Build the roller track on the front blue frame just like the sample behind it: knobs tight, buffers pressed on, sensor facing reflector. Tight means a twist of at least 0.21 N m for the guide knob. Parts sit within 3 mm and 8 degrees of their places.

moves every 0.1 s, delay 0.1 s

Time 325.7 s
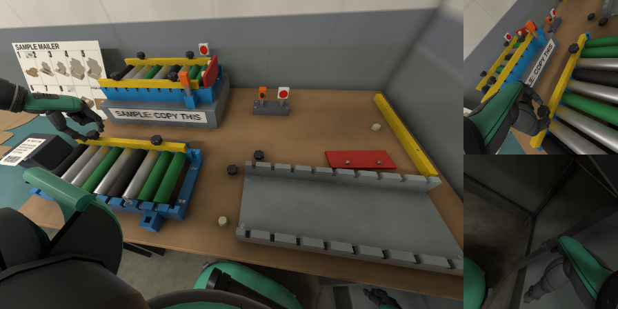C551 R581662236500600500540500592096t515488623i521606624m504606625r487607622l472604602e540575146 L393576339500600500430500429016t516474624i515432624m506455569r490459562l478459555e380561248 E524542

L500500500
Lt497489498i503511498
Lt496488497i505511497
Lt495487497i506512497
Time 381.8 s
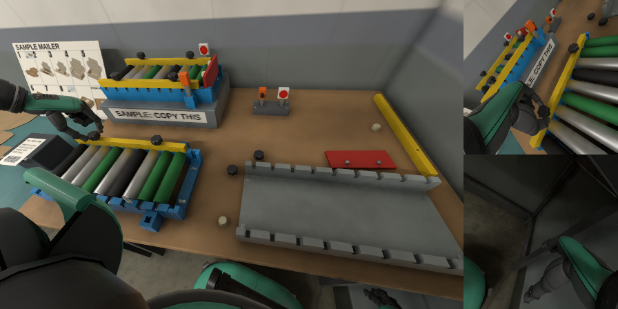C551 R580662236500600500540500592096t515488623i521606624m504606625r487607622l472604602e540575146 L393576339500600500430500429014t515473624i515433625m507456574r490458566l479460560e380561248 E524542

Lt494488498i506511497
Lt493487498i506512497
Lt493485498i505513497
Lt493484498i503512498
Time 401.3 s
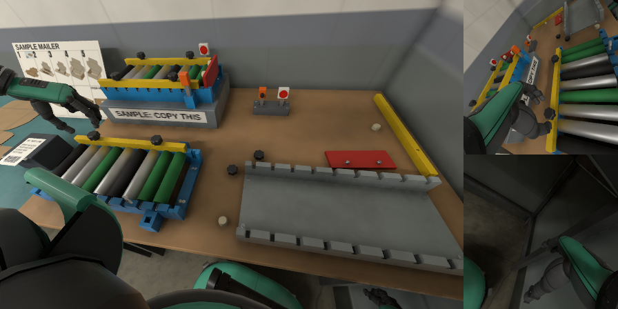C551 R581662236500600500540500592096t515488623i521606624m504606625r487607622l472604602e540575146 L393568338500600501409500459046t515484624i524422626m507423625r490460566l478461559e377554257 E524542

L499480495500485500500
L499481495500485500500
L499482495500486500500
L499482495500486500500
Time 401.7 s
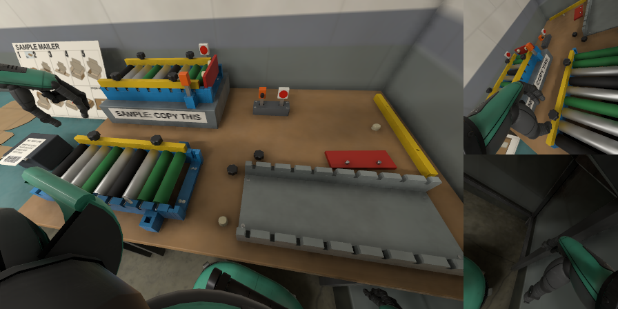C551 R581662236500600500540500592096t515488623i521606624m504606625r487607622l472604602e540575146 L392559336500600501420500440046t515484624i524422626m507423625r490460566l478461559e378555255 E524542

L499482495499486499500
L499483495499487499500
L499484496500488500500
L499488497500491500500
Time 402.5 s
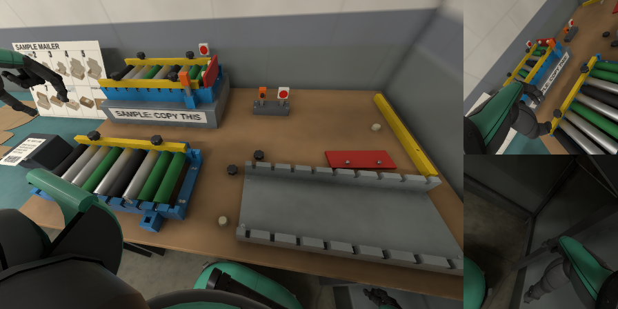C551 R581662236500600500540500592096t515488623i521606624m504606625r487607622l472604602e540575146 L391547333500600501443501418046t515484624i524422626m507423625r490460566l478461559e377554253 E524542

hold
B498501501
B494505503
B489509507
B483513510
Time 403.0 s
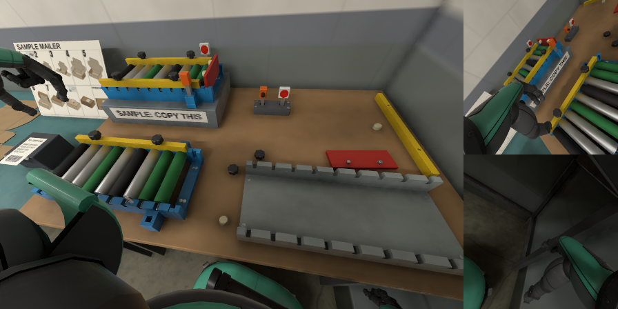C551 R580662236499600500540500592096t515488623i521606624m504606625r487607622l472604602e539575146 L391547333500600500443500418046t515484624i524422626m507423625r490460566l478461559e376554253 E524542

B478517512
B473521515
B469523518
B466526519
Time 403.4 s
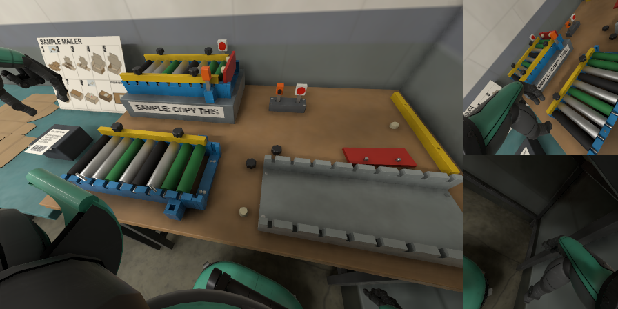C551 R580662236500600500540500592096t515488623i521606624m504606625r487607622l472604602e540575146 L391547333500600501443500418046t515484624i524422626m507423625r490460566l478461559e377554253 E524542

B464528521
B461529522
B460530523
B460531523
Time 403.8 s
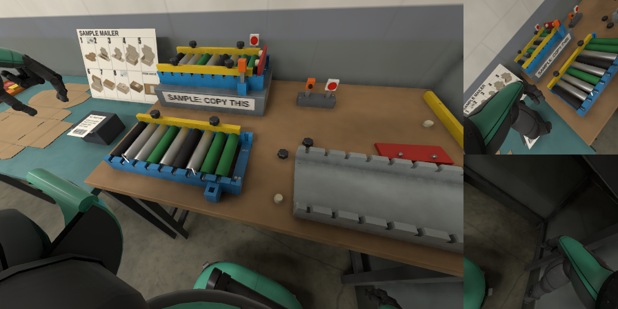C551 R581662236500600500540500592096t515488623i521606624m504606625r487607622l472604602e540575146 L391547333500600500443501418046t515484624i524422626m507423625r490460566l478461559e377554253 E524542

B461530522
B462529521
B464527520
B467525519
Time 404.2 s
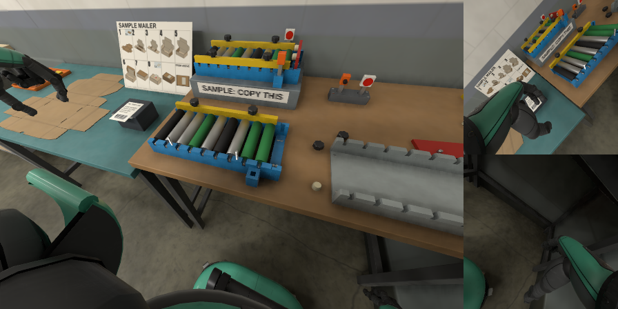C551 R581662236500600500540500592096t515488623i521606624m504606625r487607622l472604602e540575146 L391547333500600501443501418046t515484624i524422626m507423625r490460566l478461559e377554253 E524542

B471522517
B476519514
B480515511
B485511509
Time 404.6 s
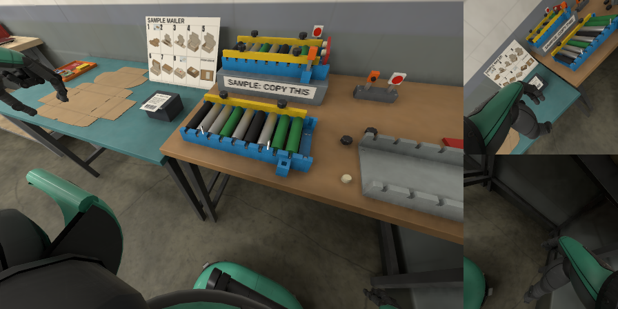C550 R581662237500600500540500592096t515488623i521606624m504606625r487607622l472604602e541575147 L391547333501600501443501418046t515484624i524422626m507423625r490460566l478461559e378554253 E524542

B491507506
hold
hold
hold
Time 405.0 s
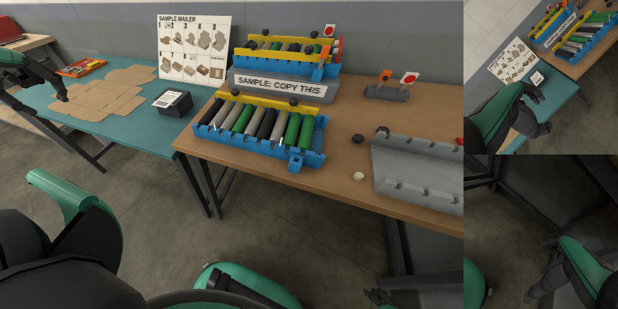C550 R581662237500600500540500592096t515488623i521606624m504606625r487607622l472604602e541575147 L391547333501600501443501418046t515484624i524422626m507423625r490460566l478461559e378554253 E524542

hold
hold
E498500
E483500
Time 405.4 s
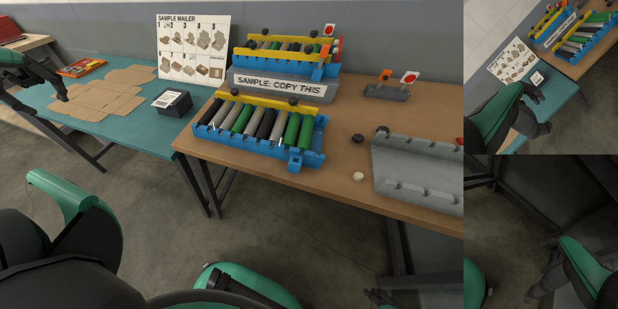C551 R581662236500600500540500592096t515488623i521606624m504606625r487607622l472604602e540575146 L391547333500600501443501418046t515484624i524422626m507423625r490460566l478461559e377554253 E524542

E455499
E421497
E391496
E373495
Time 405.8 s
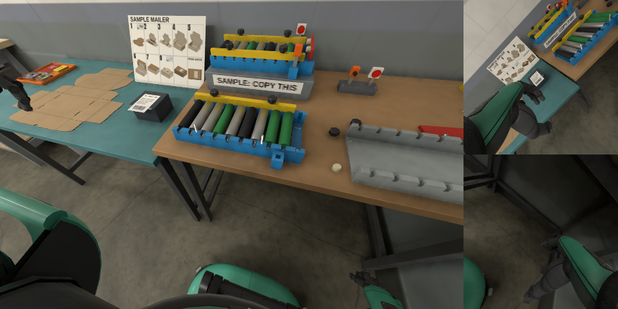C551 R579662249500600500526500597096t515488623i521606624m504606625r487607622l472604602e553575153 L377547315500600501456501410046t515484624i524422626m507423625r490460566l478461559e375554234 E515542

E369495
E380495
E406496
E441498
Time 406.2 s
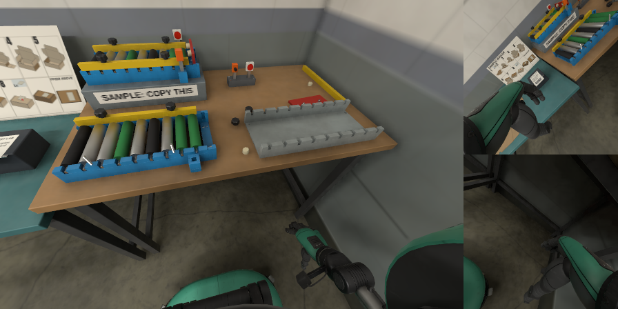C550 R558662287500600500472500596096t515488623i521606624m504606625r487607622l472604602e585575192 L351547240500600501508501400046t515484624i524422626m507423625r490460566l478461559e391554170 E484540

hold
hold
hold
hold
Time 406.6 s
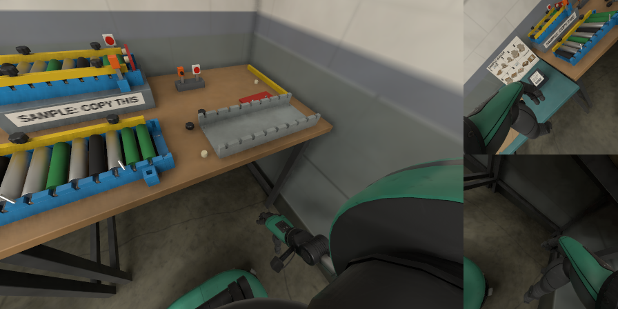C548 R546663297500600500454500589096t515488623i521606624m504606625r487607622l472604602e591576209 L352548210500600501528501404046t515484624i524422626m507423625r490460566l478461559e405555149 E472540

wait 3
Rr500499500
Ri501500500m501500500r500482501l500495503
Ri502500500r501452490l503467506
Ri502500500m502500500r502438461l507440489
Rr502457449l507443460
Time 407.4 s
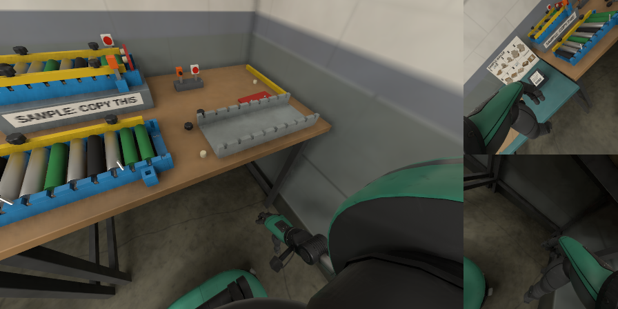C548 R545663297500600500453500588096t515488623i522605624m505606625r488584622l473594607e591576210 L352548210500600501528501404046t515484624i524422626m507423625r490460566l478461559e405555149 E472540

Rr501483462l502471455
Rr501498481l500495470
Rl500502489
R500499500t500502501i501495501m500498500r500500495
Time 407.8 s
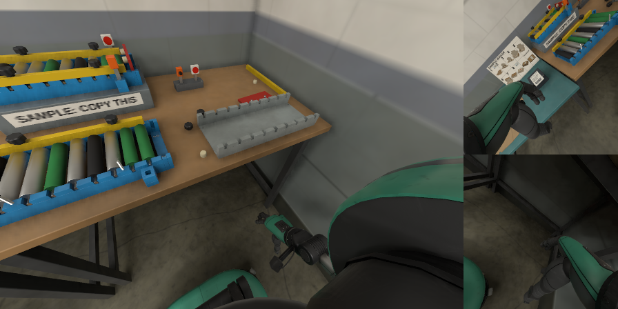C548 R545663297500600500453500588096t515488623i523606624m506606625r490540571l478538564e591576210 L352548210500600501528501404046t515484624i524422626m507423625r490460566l478461559e405555149 E472540

R503492503t500507501i501489501m500492500l501500498
R506484508t500511501i500486501m500488500
R510475513t500513501i500488500m500488500
R513468517t500512500i500489500m500488500
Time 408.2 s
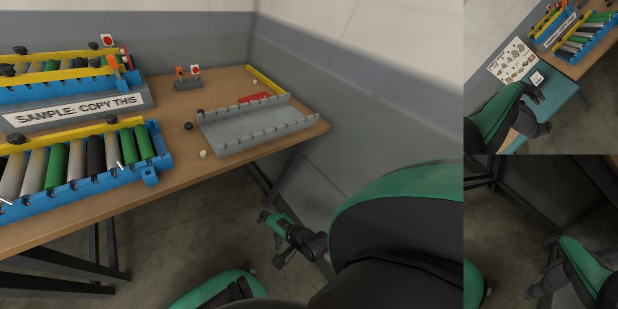C548 R547659299500600500453500588087t515495624i524594626m506599625r490540566l479539560e592574210 L352548210500600501528501404046t515484624i524422626m507423625r490460566l478461559e405555149 E472540

R514461520t500512500i500489500m500488500
R516458522t500512500i500488500m500488500
R517457524t500512500i500495500m500488500
R517458524t500504500i500495500m500495500e515491514
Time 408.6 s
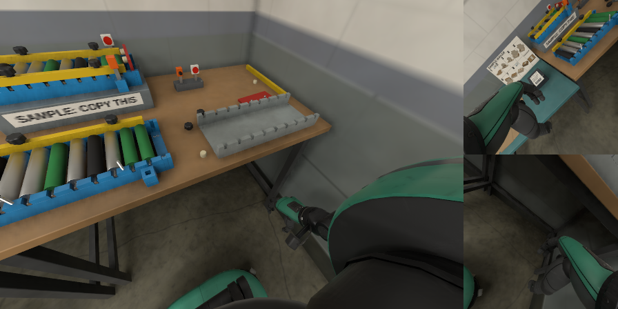C548 R553643307500600500453500589057t515510624i524580626m506583625r490540566l479539560e601569215 L352548210500600501528501404046t515484624i524422626m507423625r490460566l478461559e405555149 E472540

R516458525t500503500i500498500m500496500e502505508
R516458525t500499500i500499500m500499500e497512508
R516457524t500506499i500497499m500496499l500500499e504507515
R516457523t500501500i500499500m500499500l501500500
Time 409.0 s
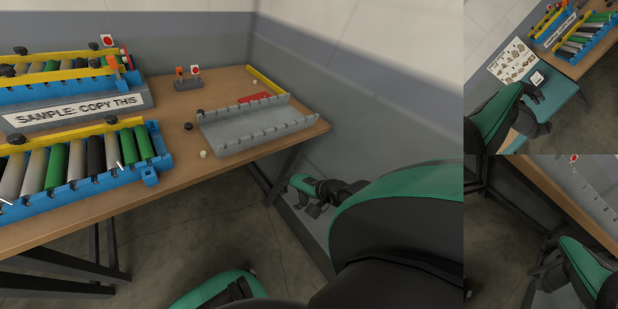C548 R560625318500600500453500588045t515516625i524576626m506576625r490540566l479539559e604569220 L352548210500600501528501404046t515484624i524422626m507423625r490460566l478461559e405555149 E472540

R515457523t500504500i500498500m500498500
R513457522t499500500i500501500m500501500l500500501
R510455520500502500500i500501500
R507453518500504500500t500499500
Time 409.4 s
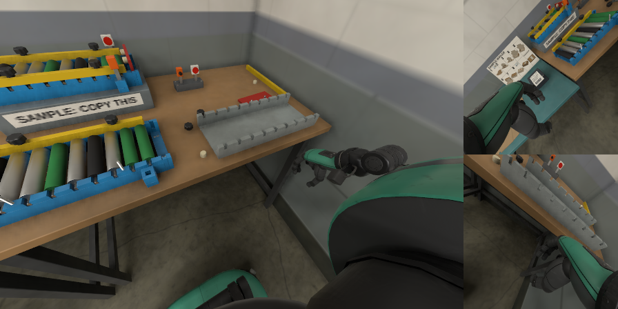C548 R566606328500600500453500588040t515519624i524574625m506574625r490540566l479539559e609568230 L352548210500600501528501404046t515484624i524422626m507423625r490460566l478461559e405555149 E472540

R504451517500506500500
R502450516500506500500
R500454516500506500500
R498460515500506500500e510484534
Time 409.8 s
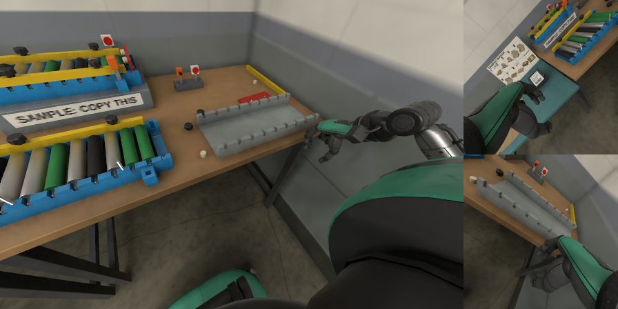C548 R569585335499600500460500592042t515518624i524575625m506575625r490540566l478539560e614567244 L352548210500600501528501404046t515484624i524422626m507423625r490460566l478461559e405555149 E472540

R497467515500507500500
R496474516500509500500
R495479519500512499500
R493484522500515499500
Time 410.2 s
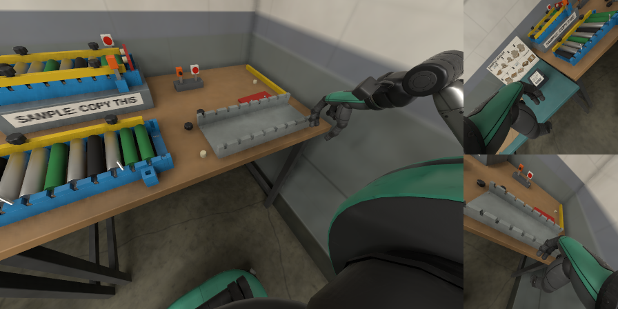C548 R567569342499600500471500596042t515518624i524575625m506575625r490540566l478539560e617560257 L352548210500600501528501404046t515484624i524422626m507423625r490460566l478461559e405555149 E472540

R491489525500517500500
R491494526500518500500
R491498526500517500500
R491501526501517500500
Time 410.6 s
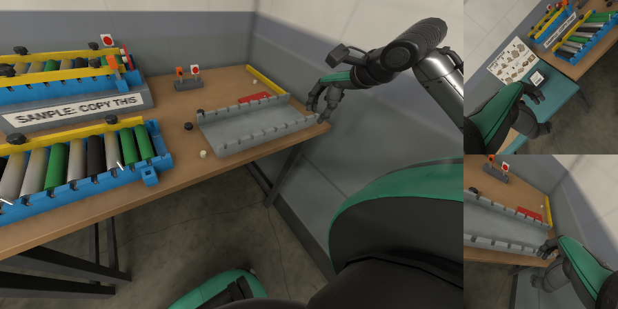C548 R564564353500600500495500600042t515518624i524575625m506575625r490540566l478539560e618551271 L352548210500600501528501404046t515484624i524422626m507423625r490460566l478461559e405555149 E472540

R490502526501517500500
R490502525501517500500
R490502524500518500500
R491502524500518500500
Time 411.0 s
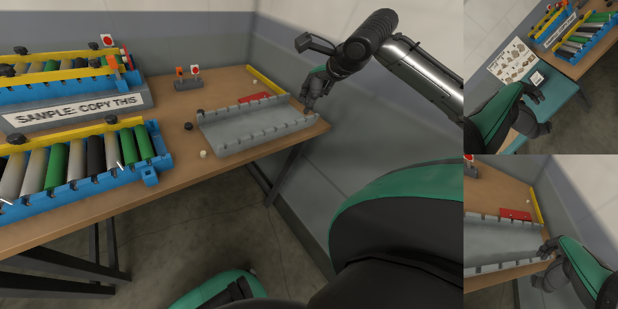C548 R560565364499600500521500598042t515518624i524575625m506575625r490540566l478539560e615540284 L352548210500600501528501404046t515484624i524422626m507423625r490460566l478461559e405555149 E472540

R491502524501517500500
R490502523501517500500
R490502523500517500500
R490502524500517500500
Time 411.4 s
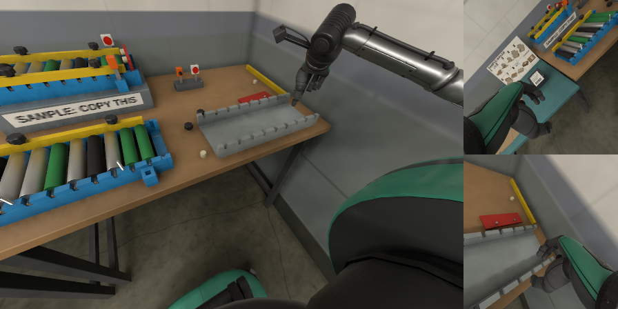C548 R556566375499600500546500589042t515518624i524575625m506575625r490540566l478539560e608529296 L352548210500600501528501404046t515484624i524422626m507423625r490460566l478461559e405555149 E472540

R491501525500517500500e473483526
R491502524500517499500
R490504524500517500500
R491503523501517500500e467481520
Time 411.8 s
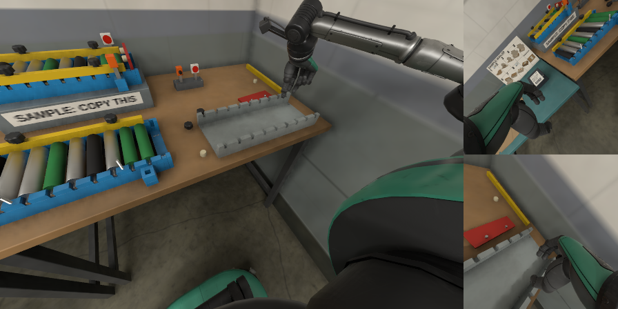C548 R552567385500600499567501574042t515518624i524575625m506575625r490540566l478539560e597520307 L352547210500600500528501404046t515484624i524422626m507423625r490460566l478461559e405555149 E472540

R492503521501516500500
R493500519501514500500
R495501514500510499500e475493511
R496500510500507499500e482493506
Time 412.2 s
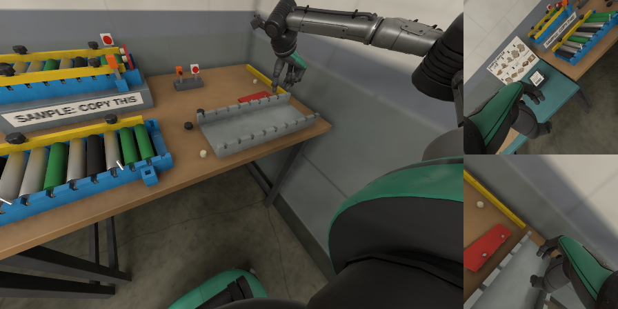C548 R548568395499600500583501555042t515518624i524575625m506575625r490540566l478539560e583514316 L352548210500600501528501404046t515484624i524422626m507423625r490460566l478461559e405555149 E472540

R498499506e490496503
hold
hold
hold
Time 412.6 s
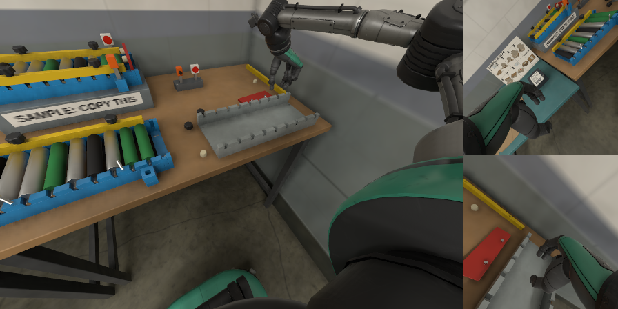C548 R547568397500600500587500550042t515518624i524575625m506575625r490540566l478539560e577512318 L352548210500600500528501404046t515484624i524422626m507423625r490460566l478461559e405555149 E472540

hold
B503499500
B508497500
B514495500
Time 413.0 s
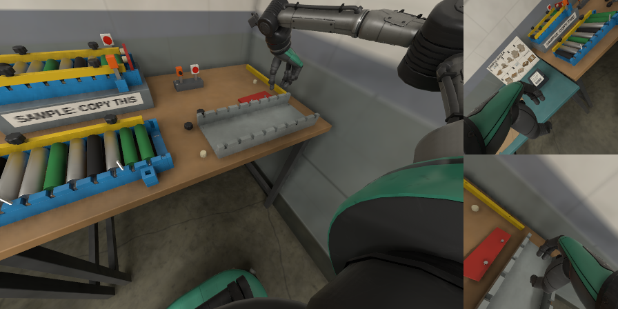C548 R547568398500600500586500550042t515518624i524575625m506575625r490540566l478539560e577512318 L352547210500600501528501404046t515484624i524422626m507423625r490460566l478461559e405555149 E472540

B520493501
B526491501
B531490500
B535489500
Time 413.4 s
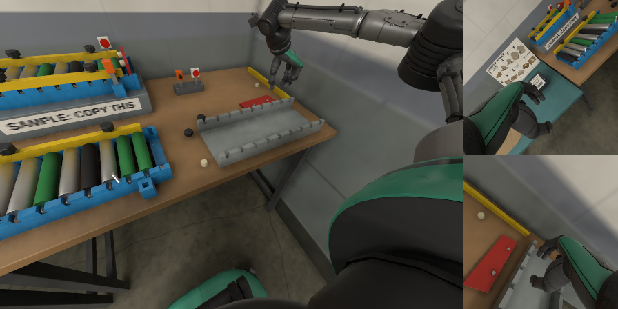C548 R547568397500600500586500550042t515518624i524575625m506575625r490540566l478539560e578512316 L352547210500600501528501404046t515484624i524422626m507423625r490460566l478461559e406555147 E472540

B538487501
B540486501
B541486501
B541486501
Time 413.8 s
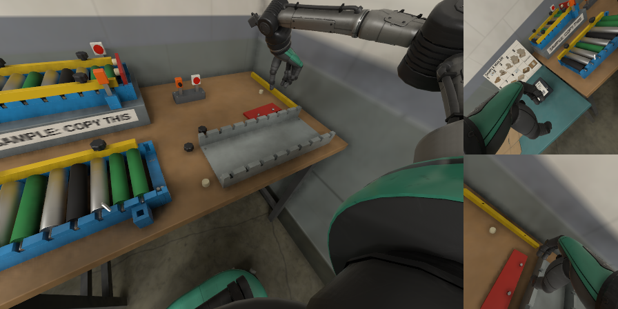C548 R547568397500600500586500550042t515518624i524575625m506575625r490540566l478539560e578512315 L352547210500600501528501404046t515484624i524422626m507423625r490460566l478461559e406555146 E472540

B541486501
B539487501
B536488501
B533489500
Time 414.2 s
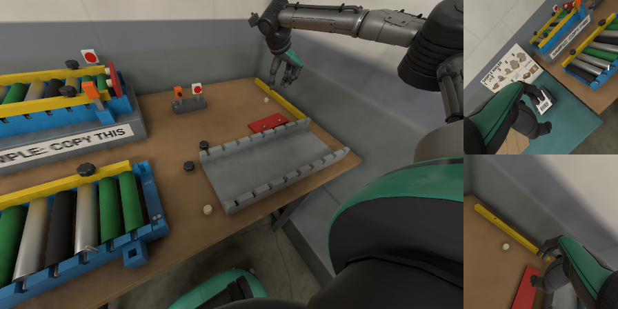C549 R547568397500600500586500550042t515518624i524575625m506575625r490540566l478539560e578512315 L352547210500600500528500404046t515484624i524422626m507423625r490460566l478461559e406555146 E472540

B529490500
B524492501
B518494501
B511496500
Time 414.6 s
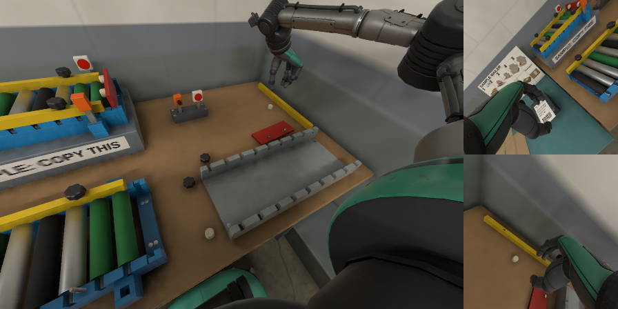C549 R547569397500600500586500550042t515518624i524575625m506575625r490540566l478539560e578512316 L352547210500600500528500404046t515484624i524422626m507423625r490460566l478461559e405555147 E472540

B505498500
hold
hold
hold
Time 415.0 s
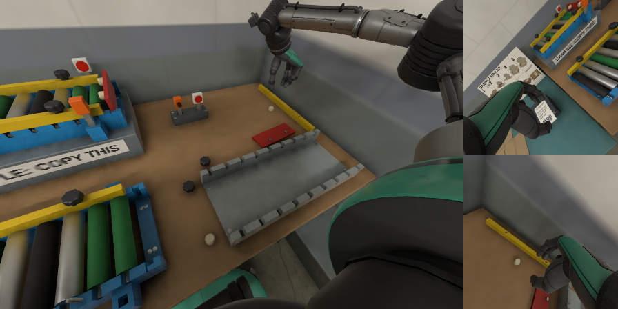C548 R547568397500600500586500550042t515518624i524575625m506575625r490540566l478539560e577512318 L352547210500600501528501404046t515484624i524422626m507423625r490460566l478461559e405555149 E472540

hold
R502503503500500499500t500502500i500498500m500499500
R505505506501501498500t500505500i500495500m500496500
R508507509502501497500i500495500
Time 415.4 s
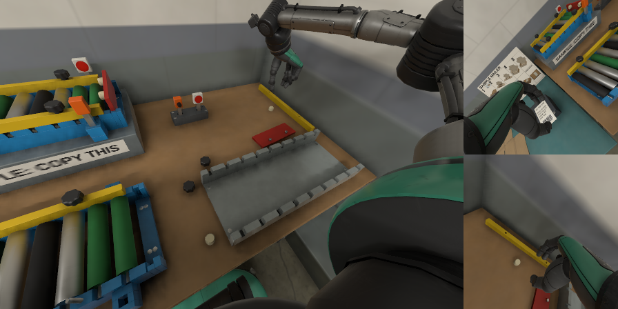C548 R547569398501600500587499550040t515519624i524574625m506575625r490540566l478539560e577512317 L352547210500600501528501404046t515484624i524422626m507423625r490460566l478461559e405555149 E472540

R511510511502501497500t500504500i500496500m500496500
R513512513503501496500t500503500m500499500l501500499
R514512515503501495500t501511498i499495499m500495499r500501498l501500498
R514513514503501495500t500501500i500499500m500499500r500501500l501500500
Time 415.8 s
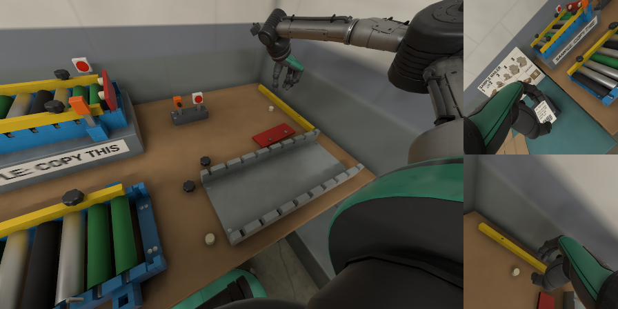C548 R553574404507600504587492549031t515524624i524569625m506571625r490540566l479539559e575514319 L352547210500600501528501404046t515484624i524422626m507423625r490460566l478461559e405555149 E472540

R513514512503501496500i500501500r500500501
R512516510502501497500t499495501l500500501
R510518509
R508518507
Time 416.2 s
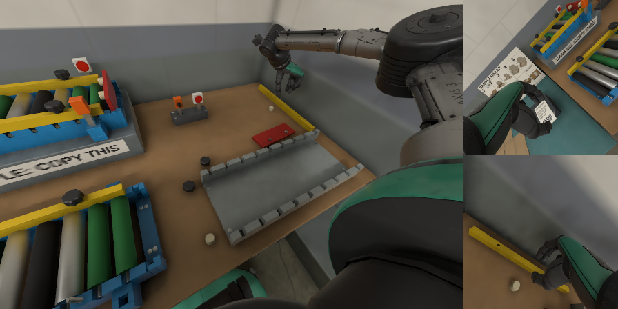C548 R558580409512599506587486547029t515525624i524569625m506570625r490540566l479539560e572517321 L352547210500600501528501404046t515484624i524422626m507423625r490460566l478461559e405555149 E472540

R507517505e495503502
R505513503
R504507502
R502504500
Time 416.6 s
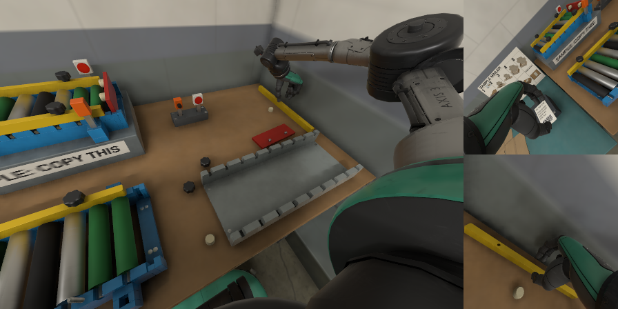C548 R561588411512599506587486547030t515525624i524569625m506570625r490540566l479539560e570520322 L352548210500600501528501404046t515484624i524422626m507423625r490460566l478461559e405555149 E472540

hold
R500500500
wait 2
R500501500
R500503501
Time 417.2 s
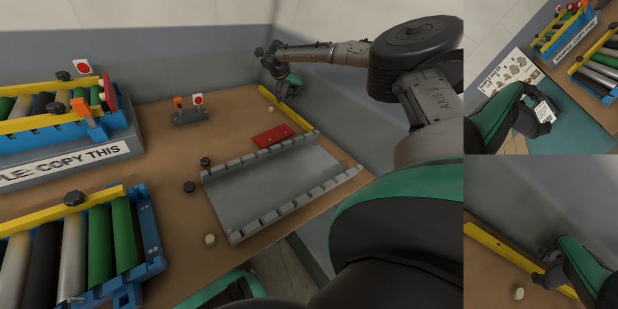C548 R561588411512599506587486547030t515525624i524569625m506570625r490540566l479539560e570520322 L352548210500600501528501404046t515484624i524422626m507423625r490460566l478461559e405555149 E472540

R500505501
R500505500
R500505500
R501505500
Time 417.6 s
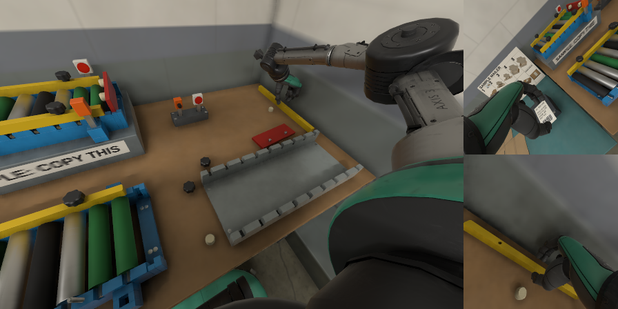C548 R561590411512599506587486547030t515525624i524569625m506570625r490540566l479539560e569521323 L352548210500600501528501404046t515484624i524422626m507423625r490460566l478461559e405555149 E472540

R501505500
R501505500
R500505501
R501505501
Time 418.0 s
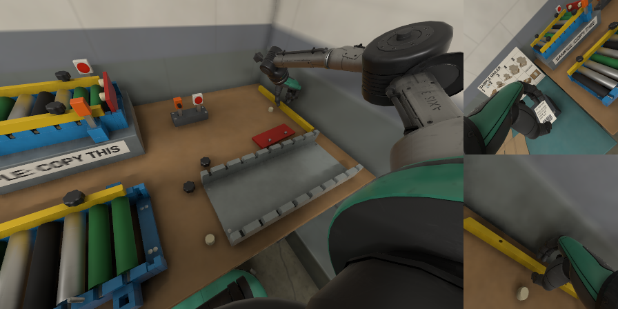C548 R561593412512599506587486547030t515525624i524569625m506570625r490540566l479539560e569522323 L352548210500600501528501404046t515484624i524422626m507423625r490460566l478461559e405555149 E472540

R501505501
R501505501
R501504500
R500502500
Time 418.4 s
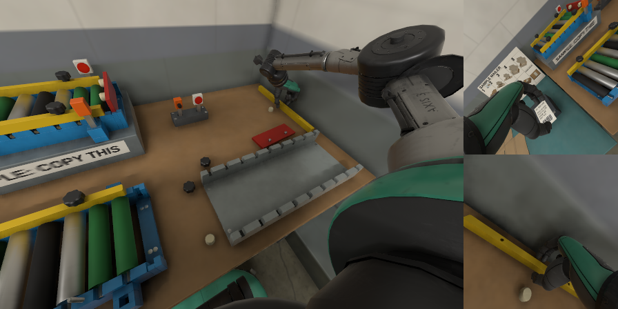C548 R562595412512599506587486547030t515525624i524569625m506570625r490540566l479539560e568524323 L352548210500600501528501404046t515484624i524422626m507423625r490460566l478461559e405555149 E472540

hold
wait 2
Rt500506500i500496500m500496500
hold
Ri500496500m500496500
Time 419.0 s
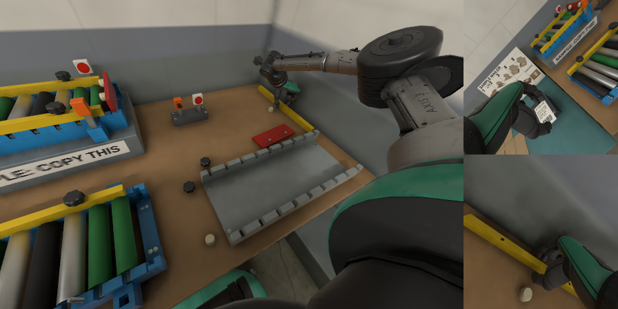C548 R562596412512599506587486547028t515526624i524568625m506569625r490540566l479539560e568524323 L352548210500600501528501404046t515484624i524422626m507423625r490460566l478461559e405555149 E472540

Rt500504500i500496500m500496500
Rt500504500i500496500m500496500
Rt500504500i500495500m500496500
Rt500504500i500495500m500496500
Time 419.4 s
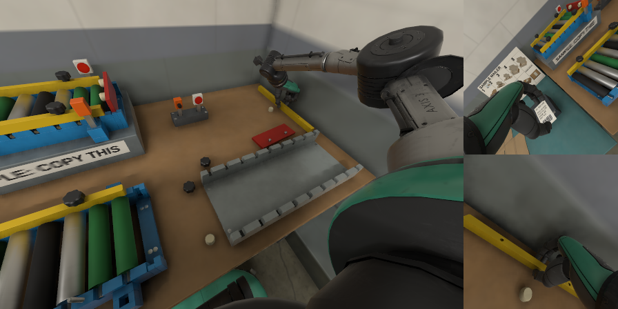C548 R562595412512599506587486547016t515532624i524563625m506563625r490540566l479539560e568524323 L352548210500600501528501404046t515484624i524422626m507423625r490460566l478461559e405555149 E472540

Rt500501500i500499500m501500500
Rt501513496i499495498m500495498r500500498l500500499
Rt502524490i498489496m499490495r500500497l501500497
Rt504531485i497485494m499486493
Rt504529486r500500497l501501497
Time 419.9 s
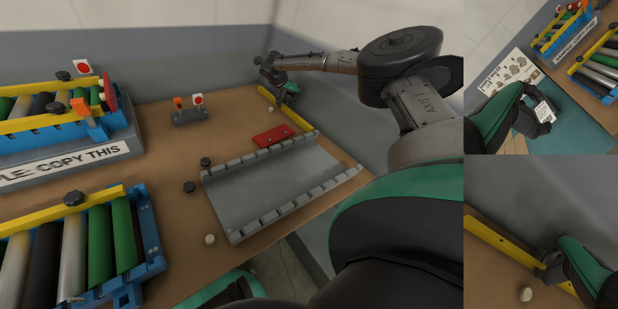C548 R562596412512599506587486547011t515535624i524561625m506562625r490540564l479539559e568524323 L352548210500600501528501404046t515484624i524422626m507423625r490460566l478461559e405555149 E472540

Rt504529486i498483493m499485493r500500497l501500497
Rm499485493l500500498
Rr500500497l500500498
hold
